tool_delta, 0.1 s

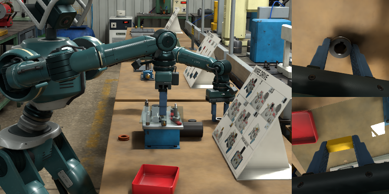R 55 375 1417, 0 100 0, 6 0 100, 43. L 304 540 1904, 0 100 0, -97 0 -23, 38. Base. Camera 554, 0 23 97, 100 -1 0

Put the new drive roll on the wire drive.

R500500499500500500490 L501500499500500500490 B500500500
